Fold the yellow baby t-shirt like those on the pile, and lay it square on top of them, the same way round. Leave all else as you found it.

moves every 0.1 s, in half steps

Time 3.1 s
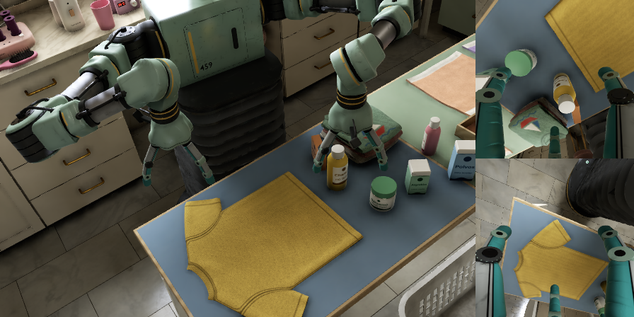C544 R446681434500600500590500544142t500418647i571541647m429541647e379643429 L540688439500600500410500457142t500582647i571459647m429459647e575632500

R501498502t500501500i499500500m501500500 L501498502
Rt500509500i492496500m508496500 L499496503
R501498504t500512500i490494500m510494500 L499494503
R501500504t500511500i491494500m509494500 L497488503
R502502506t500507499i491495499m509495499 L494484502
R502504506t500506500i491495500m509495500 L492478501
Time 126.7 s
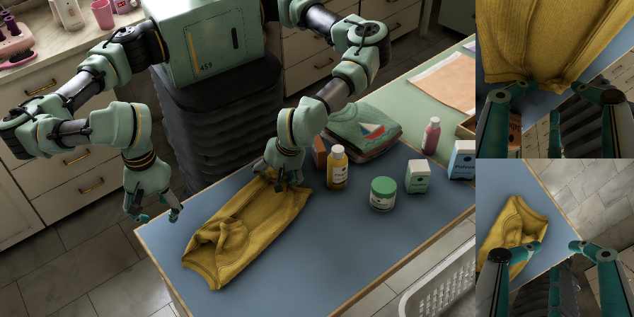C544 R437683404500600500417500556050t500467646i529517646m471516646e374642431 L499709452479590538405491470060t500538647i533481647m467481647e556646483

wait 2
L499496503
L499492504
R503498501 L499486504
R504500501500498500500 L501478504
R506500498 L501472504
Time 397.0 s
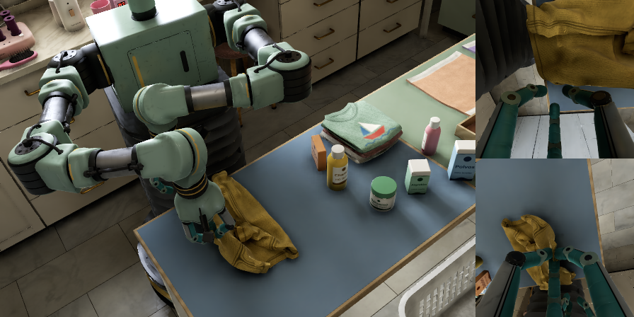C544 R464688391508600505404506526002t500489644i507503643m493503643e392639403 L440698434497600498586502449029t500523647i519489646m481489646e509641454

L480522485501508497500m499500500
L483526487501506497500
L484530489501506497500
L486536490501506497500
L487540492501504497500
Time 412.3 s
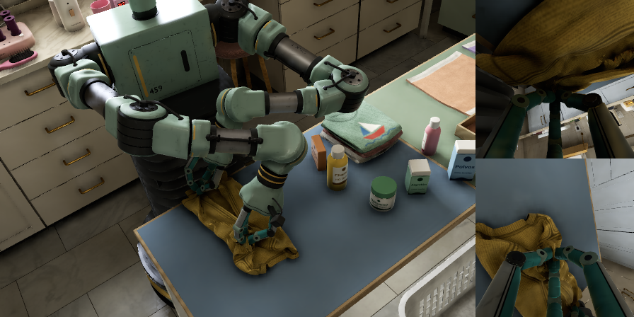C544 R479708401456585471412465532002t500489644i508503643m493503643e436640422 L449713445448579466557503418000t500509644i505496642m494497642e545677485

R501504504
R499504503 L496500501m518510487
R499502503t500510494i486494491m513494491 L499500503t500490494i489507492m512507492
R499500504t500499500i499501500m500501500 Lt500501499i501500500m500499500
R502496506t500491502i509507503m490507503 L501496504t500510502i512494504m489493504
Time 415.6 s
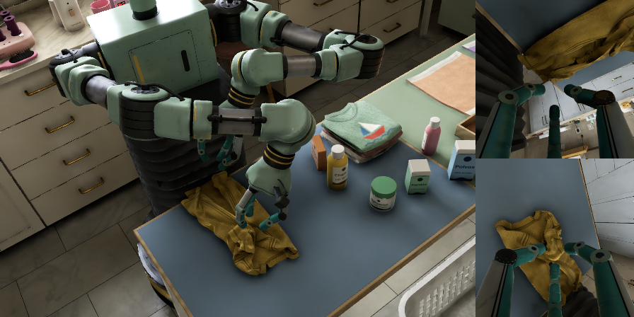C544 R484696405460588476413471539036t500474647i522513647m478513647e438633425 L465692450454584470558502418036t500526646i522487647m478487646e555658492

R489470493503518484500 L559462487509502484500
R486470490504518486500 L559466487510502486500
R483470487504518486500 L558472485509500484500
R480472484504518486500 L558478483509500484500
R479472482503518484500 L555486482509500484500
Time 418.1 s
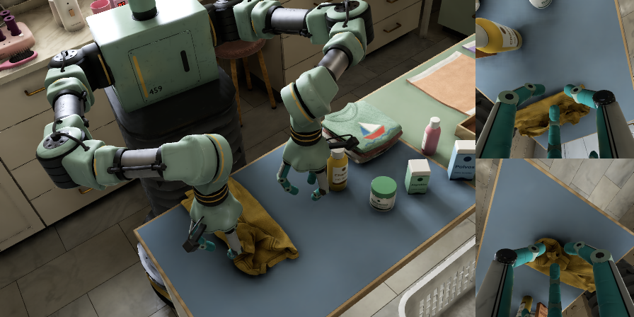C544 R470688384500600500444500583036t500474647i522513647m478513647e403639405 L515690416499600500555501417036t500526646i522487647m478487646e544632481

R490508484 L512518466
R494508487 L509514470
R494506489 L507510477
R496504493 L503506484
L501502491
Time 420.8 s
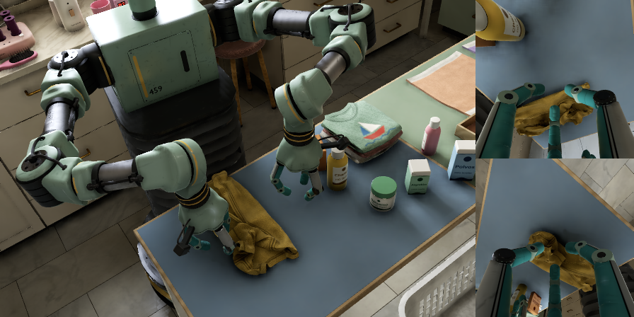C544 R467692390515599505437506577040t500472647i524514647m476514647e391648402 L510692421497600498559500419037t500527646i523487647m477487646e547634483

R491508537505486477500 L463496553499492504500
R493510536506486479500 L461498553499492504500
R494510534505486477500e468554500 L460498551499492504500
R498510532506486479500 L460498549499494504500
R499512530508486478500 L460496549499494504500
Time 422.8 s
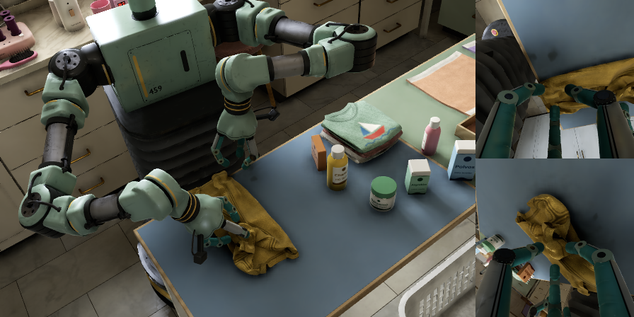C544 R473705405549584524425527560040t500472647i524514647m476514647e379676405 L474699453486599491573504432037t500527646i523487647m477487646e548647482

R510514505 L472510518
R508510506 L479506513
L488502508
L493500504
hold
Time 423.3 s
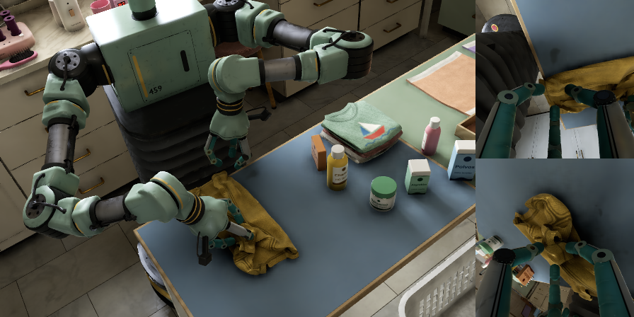C544 R475708405549584524425527560040t500472647i524514647m476514647e380677405 L470701456486599491575504434037t500527646i523487647m477487646e545649479

hold
hold
R494500500
R491502499
R491508497
R494510500
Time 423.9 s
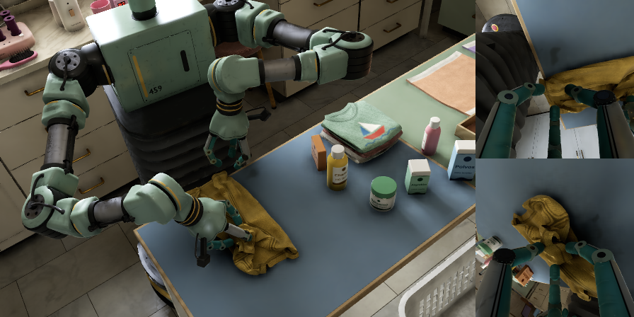C544 R474709405549584524425527560040t500472647i524514647m476514647e379678405 L470701456486599491575504433037t500527646i523487647m477487646e545649479

R496510501
hold
hold
Ri499499500
Rt500508497i489494496m510494496
Rt500516494i480488490m519489491
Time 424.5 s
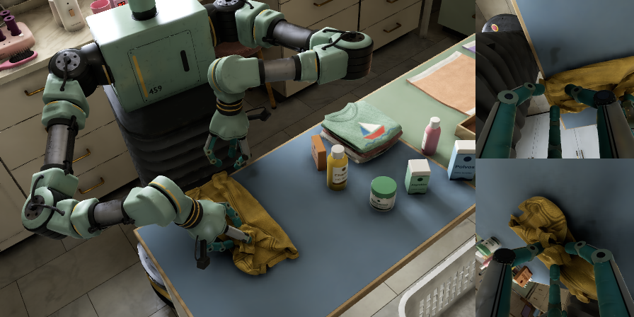C544 R474710405549584524425527560035t500474646i522513646m478513646e378679406 L470701456486599491575504433037t500527646i523487647m477487646e545649479

Rt500520491i476486486m524486487
R501496502t500515494i482490490m518490490
Rt500506499i492496497m509496497
Rt500503500i493498498m507497498
R501498504t500503500i494498498m507498498
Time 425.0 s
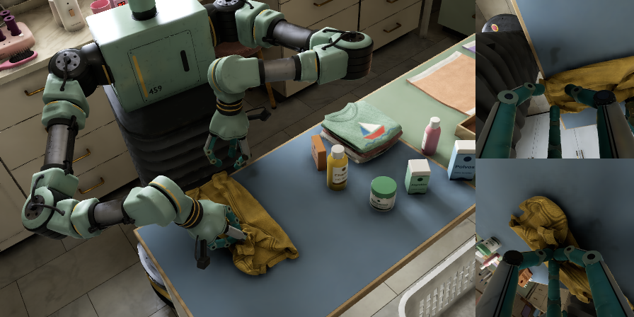C544 R474710405549584524425527560003t500489641i508502640m491503641e379679406 L470701456486599491575504433037t500527646i523487647m477487646e545649479

R501498504t500502500i494499499m506498499
Rt500501501i496500500m504500500
R501498504t500499501i498501501m502501501
Rt500503500i495499499m505499499
R503496503t500502500
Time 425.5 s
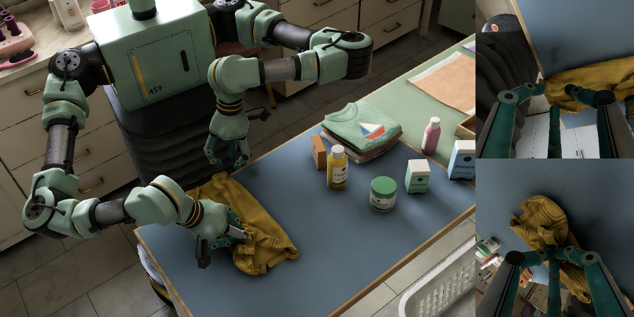C544 R474710405549584524425527560003t500490643i508503643m491504643e379679406 L470701456486599491575504433037t500527646i523487647m477487646e545649479

Rt500508497i489495494m511494494
Rt500513494i483492489m517491489
R501498502t500511494i485493490m516492490
Rt500512493i483492489m518491488
Rt500514492i481491487m520490486
R501498504i480491487m521489486
hold
Ri480491486m521489485
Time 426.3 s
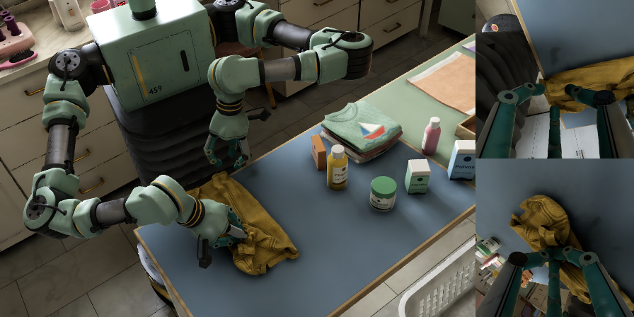C544 R475710405549584524425527560000t500492644i507502643m491504644e379679406 L470701456486599491575504433037t500527646i523487647m477487646e545649479

Rt500515491m522489485
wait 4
R501494502499498503500
R501492504497498505500
R503488503495500510500
R504484505492500515500
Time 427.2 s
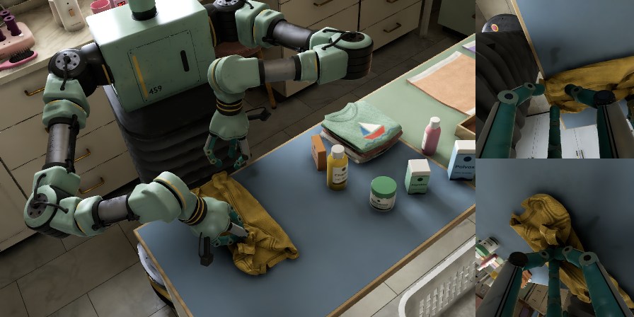C544 R475709406546586523424526559000t500492644i507502643m491504644e381677405 L470701456486599491575504433037t500527646i523487647m477487646e545649479

R506480504489500518500
R508478506489500523500
R511478507487500525500
R511480507486500528500
R514482510486500528500
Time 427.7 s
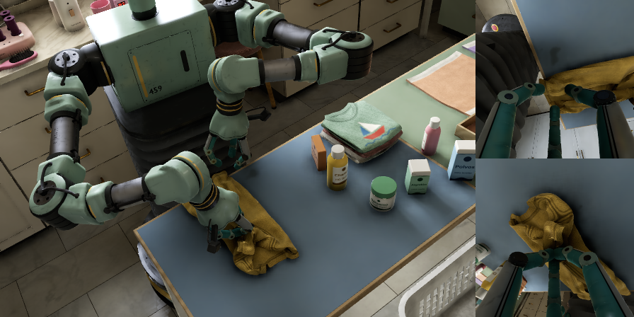C544 R477706406532594515420518557000t500492644i507501643m491504644e389667403 L470701456486599491575504433037t500527646i523487647m477487646e545649479

R514486510487500530500
R516488511487500530500
R519490513485500530500
R522490514485500530500
R522492516484500528500
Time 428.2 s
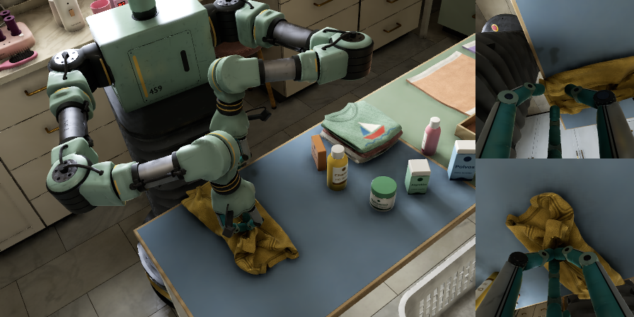C544 R480704408512599506418506556000t500492644i507501643m491504644e402656404 L470701456486599491575504433037t500527646i523487647m477487646e545649479

R522492516486500528500
R520494516486500528500
R520496515487500530500
R520500515485500530500
R520504515485500530500
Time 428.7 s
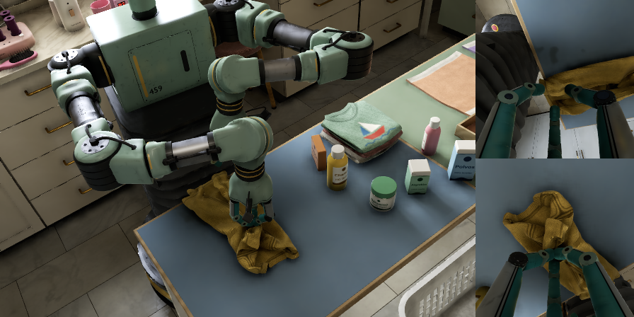C544 R484704410491600496417495556000t500492644i507501643m491504644e417647409 L470701456486599491575504433037t500527646i523487647m477487646e545649479

R520506515484500528500
R519508513486500528500
R516510511486500528500
R516510511486500528500
R515510512487500525500
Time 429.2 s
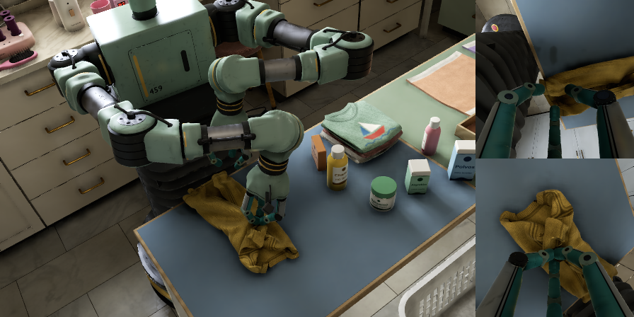C544 R487706412472595487420484557000t500492644i507501643m491504644e432643419 L470701456486599491575504433037t500527646i523487647m477487646e545649479

R512512511491500518500
R509512509494500508500
R506512506
R504510505
R504508505
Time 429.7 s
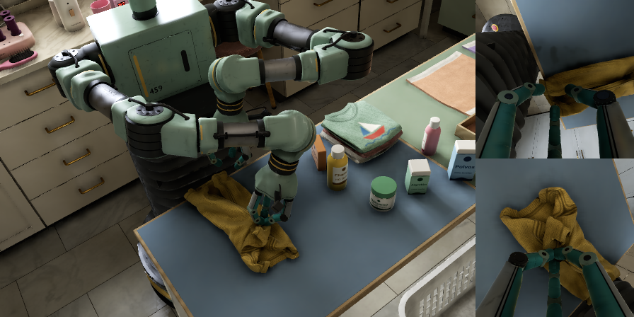C544 R489709414467593484420481558000t500492644i507501643m491504644e439643424 L470701456486599491575505433037t500527646i523487647m477487646e545649479

hold
R501502504
hold
hold
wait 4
R494496500
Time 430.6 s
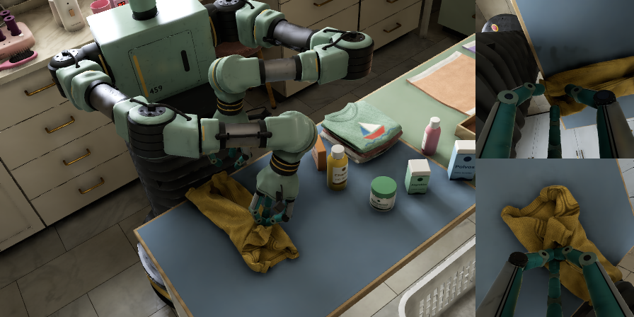C544 R490710414467593484420482558000t500492644i507501643m491504644e440644425 L470701456486599491575505433037t500527646i523487647m477487646e545649479

hold
hold
hold
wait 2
R494498500
R491498499501500497500
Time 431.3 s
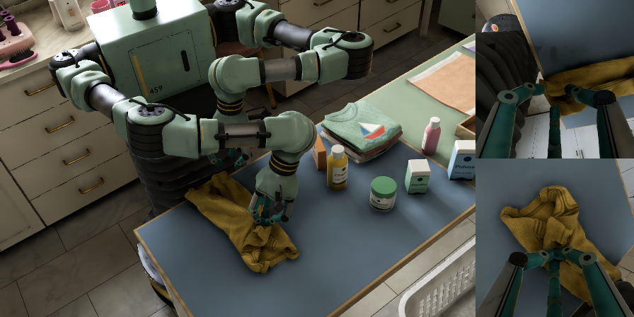C544 R490710414467593484420482558000t500492644i507501643m491504644e439644424 L470701456486599491575505433037t500527646i523487647m477487646e545649479

R486498496
R482498496503500495500
R477498493503500495500
R475498494504500492500e468516473
R475498494504500492500e466514473 Le504496505
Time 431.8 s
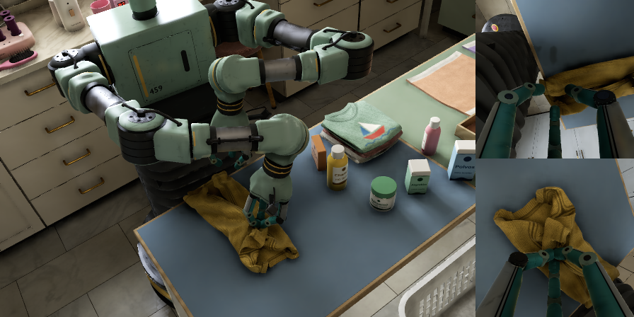C544 R487710413469594485420483557000t500492644i507501643m491504644e435644420 L470701456486599491575505433037t500527646i523487647m477487646e545649479

R477498493504500492500
R476498491504500492500
R477498493504500492500
R477498493
R477498493503500495500
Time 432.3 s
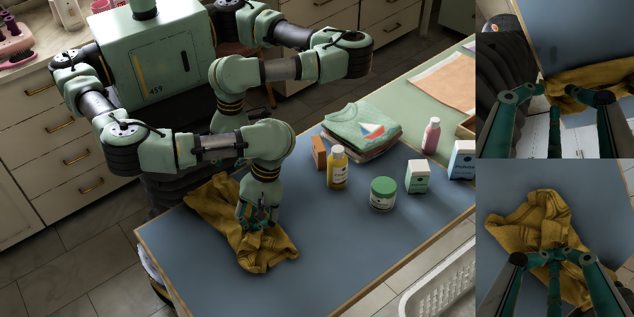C544 R482710411474596488419486557000t500492644i507501643m491504644e427646415 L470701456486599491575505433037t500527646i523487647m477487646e545648479

R479498494503500495500
R484498495
R489498499
hold
hold
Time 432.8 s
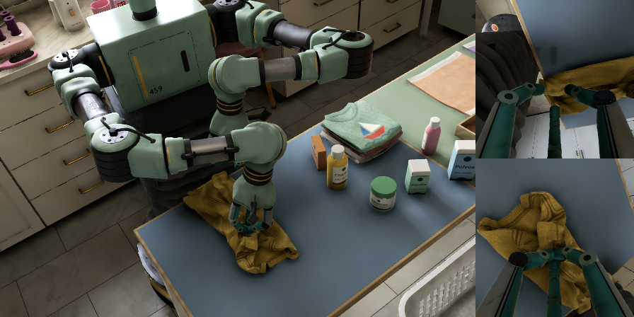C544 R480710410476597489419487557000t500492644i507501643m491504644e424646413 L470701456486599491575505433037t500527646i523487647m477487646e545648479

hold
R494496500501500497500
R491496497503500495500
R485498494504500492500
R481498494505500490500
R478498492505500490500
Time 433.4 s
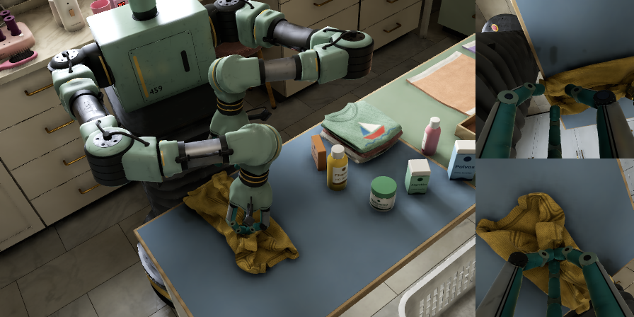C544 R478710409480597490418489557000t500492644i507501643m491504644e420647411 L470701456486599491575505433037t500527646i523487647m477487646e545648479

R477498493504500488500
R476500491504500488500
R476500491504500488500
R478498491505500490500
R478498492505500490500
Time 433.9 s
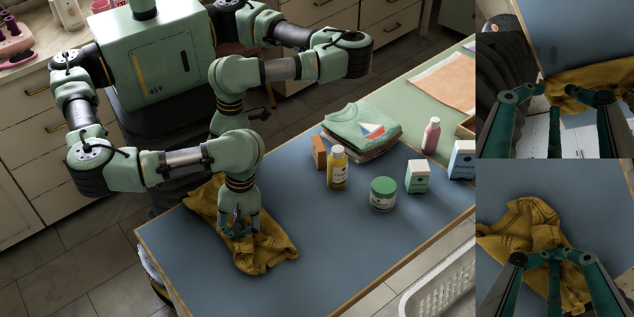C544 R474710407487599494418493556000t500492644i507501643m491504644e411650407 L470701456486599491575505433037t500527646i523487647m477487646e545648479

R481498494505500490500
R484498497i480491486
R491498497503500495500t500509495i486494491m516492490
Rt500499500i498501499m504499498
R498498501t500492503i507507503m495504502
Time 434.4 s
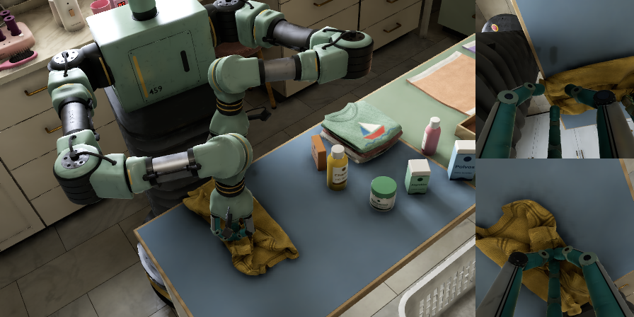C544 R472711406492600496417496556001t500492644i507501643m491504644e406651405 L470701456486599491575505433037t500527646i523487647m477487646e545648479

Rt500491503i508508504m494505503
Rt500492503i509507504m493505503
Rt500494500i506504501m495503501
R499494503t500495500i505503500m495503500
R499492503t500497500i502501500m498501500
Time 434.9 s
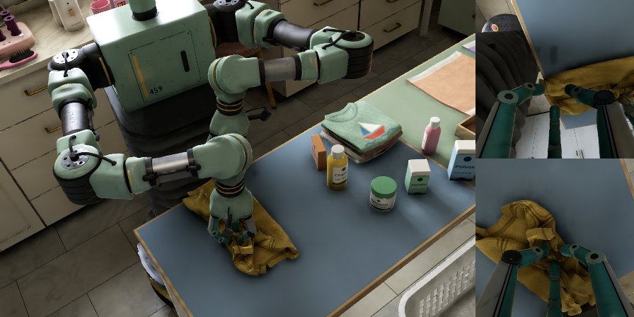C544 R472711406492600496417496556023t500480646i517510647m483510647e406651405 L470701456486599491575504433037t500527646i523487647m477487646e545648479

R499490503t500494500i505503500m495503500
R499490503t500496500i503502500
R499490503t500494500i506503500m494503500
R498490501
R498488501
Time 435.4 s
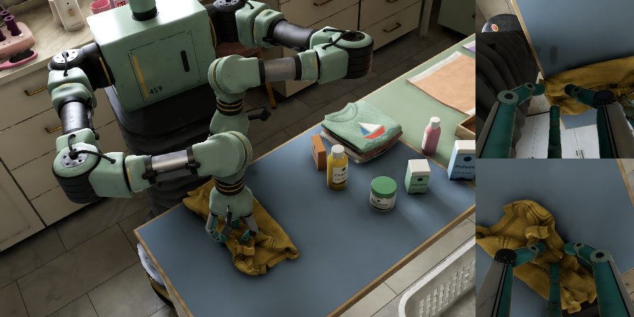C544 R472709406492600496417496556037t500473647i523513647m477513647e406650405 L470701456486599491575504433037t500527646i523487647m477487646e545648479

R496486499m499501500
R495482497503500495500
R494476496504500492500
R493474492509500482500
R491474491513500475500
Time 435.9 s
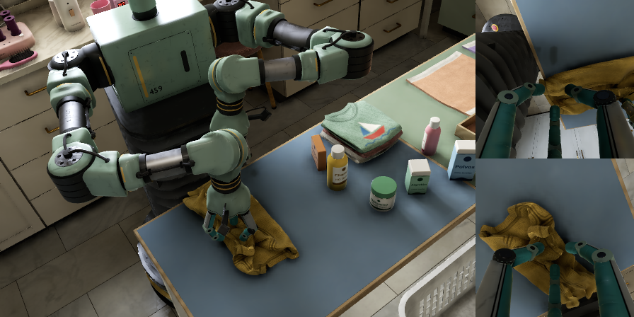C544 R472706405496600498417498556040t500472647i524514647m476514647e404649405 L470701456486599491575505433037t500527646i523487647m477487646e545648479

R490476489515500468500
R489480487516500465500
R489480485516500465500
R488482483518500465500e435550494
R487482479518500465500e438552498
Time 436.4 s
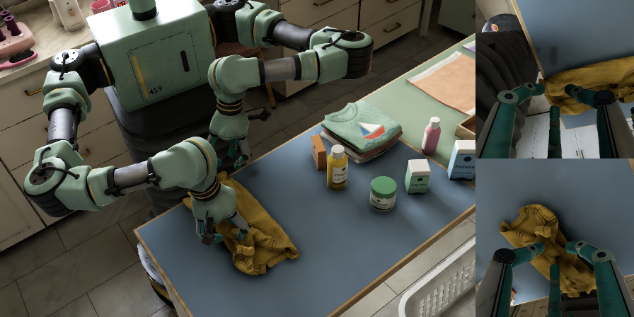C544 R471702403519598509418510556040t500472647i524514647m476514647e391656402 L470701456486599491575504433037t500527646i523487647m477487646e545648479

R488486477516502465500
R487488475516500465500
R489490474515500468500
R490492478512500473500
R492494484510500480500
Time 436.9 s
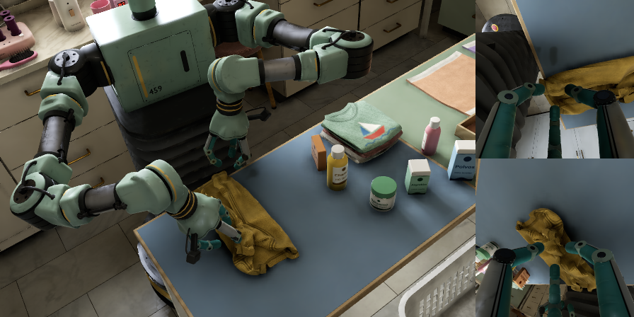C544 R469699398540589519422523558040t500472647i524514647m476514647e379665403 L470701456486599491575504433037t500527646i523487647m477487646e545648479

R495494491506500487500
R497496497
hold
hold
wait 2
R501498504
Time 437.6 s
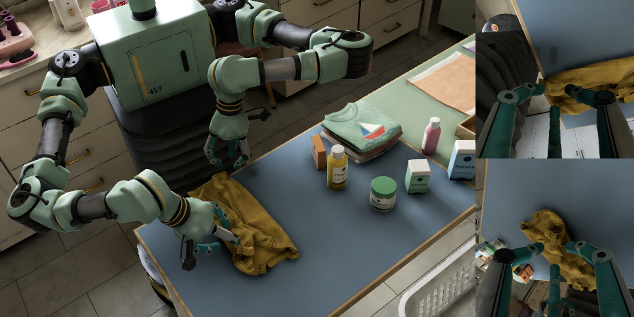C544 R469699397545586522423525559040t500472647i524514647m476514647e377667403 L470701456486599491575504433037t500527646i523487647m477487646e545648479

R504498505
hold
hold
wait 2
R501500502
R503506503
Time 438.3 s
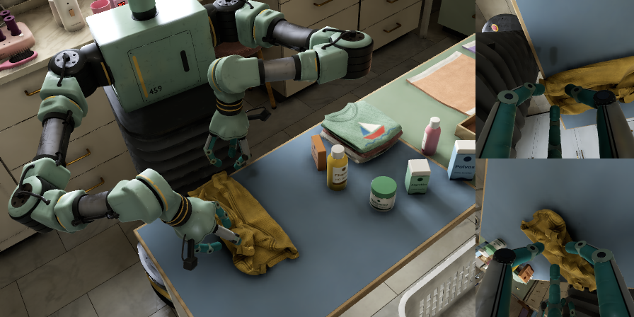C544 R469699397545586522423525559040t500472647i524514647m476514647e378668403 L470701456486599491575504433037t500527646i523487647m477487646e545648479

R508512504
R510518505
R510520505
R509522503
R509522503
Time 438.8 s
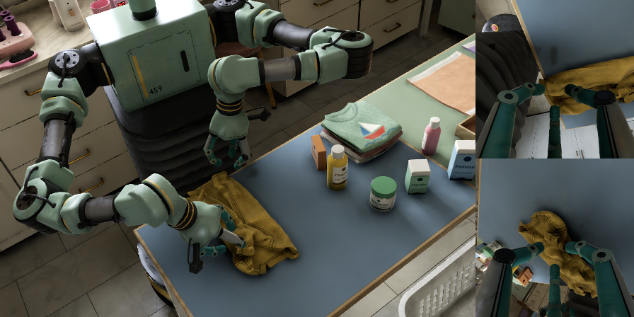C544 R471703397545586522423525559040t500472647i524514647m476514647e379670403 L470701456486599491575504433037t500527646i523487647m477487646e545648479

R512522504
R512522504
R512522504
R509518503
R508514504t500501500i498499500m501499500
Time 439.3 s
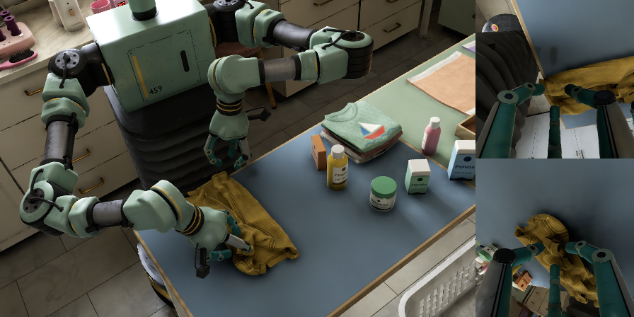C544 R474708398545586522423525559040t500472647i524514647m476514647e381672404 L470701456486599491575504433037t500527646i523487647m477487646e545648479

Rt500506498i493496497m507496497
R503502503t500504500i497498500m503498500
R501498504t500504499i495497498m505497498
R501498504t500509497i489493495m511494495
R501498504t500500501i499500500m500500501
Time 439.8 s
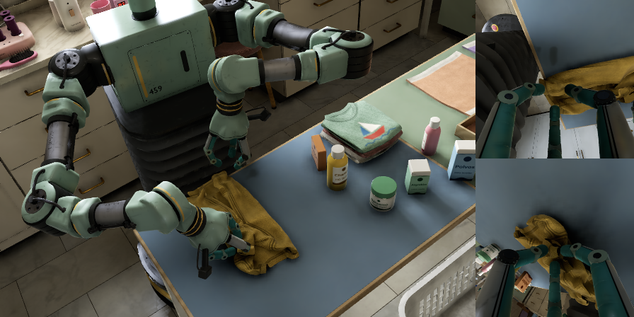C544 R474709398545586522423525559019t500481644i514508643m486508643e382673404 L470701456486599491575504433037t500527646i523487647m477487646e545648479

R503498503t500505498i493496498m506496498
R504496505t500512495i486492493m514492493
Rt500519490i478488486m522487486
R503496503t500515493i483490489m517490489
hold
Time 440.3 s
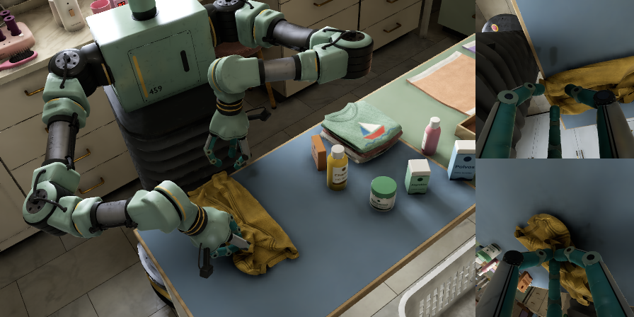C544 R475709398545586522423525559001t500489642i507503640m493504640e382673404 L470701456486599491575504433037t500527646i523487647m477487646e545648479

R503498503t500511495m514492491
Rt500512495i485492491m515492491
Rt500512494i485492490
R501498504i484491490m516491490
R504496505t500513493i484491489m516491489
hold
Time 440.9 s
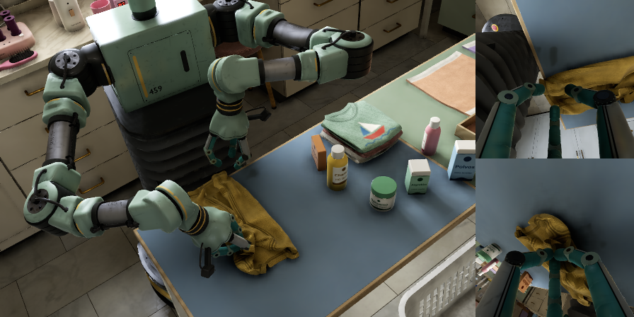C544 R476709399545586522423525559001t500490643i507503642m493504642e383673404 L470701456486599491575504433037t500527646i523487647m477487646e545648479

Rt500514492i483491488m517491488
Rm517490488
hold
Ri483490488
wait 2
R501496502499500503500
R501494504497500505500
R504490505495500510500
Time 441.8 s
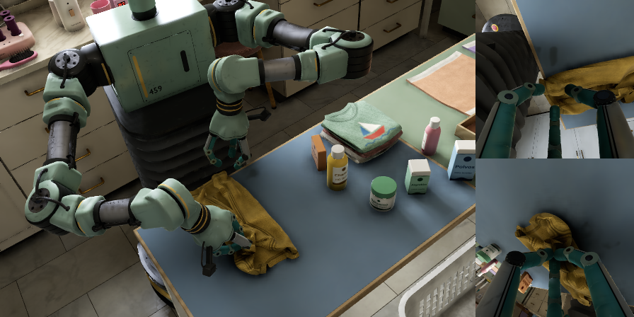C544 R476709399544587522423524559001t500490643i507503642m493504642e384673404 L470701456486599491575504433037t500527646i523487647m477487646e545648479

R506484504492500515500
R508480506490500520500
R508480506487500525500
R511480509486500528500
R513482508485500530500
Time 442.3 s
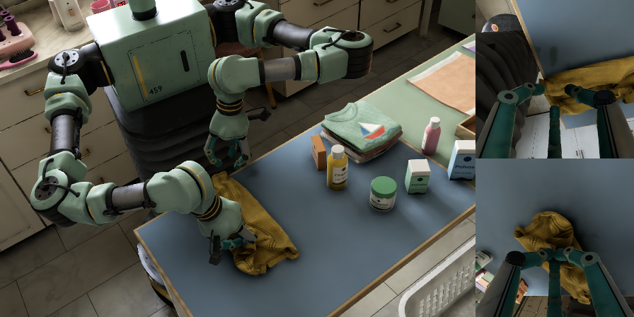C544 R478706399530594515420517557001t500490643i507503642m493504642e391664403 L470701456486599491575504433037t500527646i523487647m477487646e545648479

R516484509485500532500
R516488511484502533500
R517490513484502533500
R520490515483500531500
R520490515484500533500
